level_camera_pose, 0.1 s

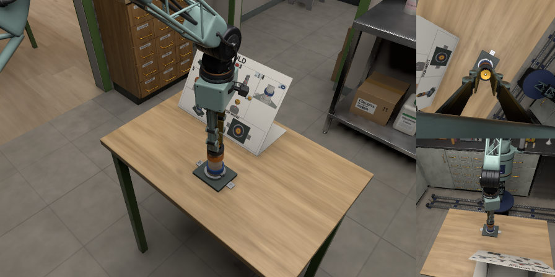R 27 732 750, 0 100 -1, -38 -1 -92, 29. Camera 897, 0 69 72, 100 0 0
R507683438500600499462499408029

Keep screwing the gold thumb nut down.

R507683438500600499435499424000
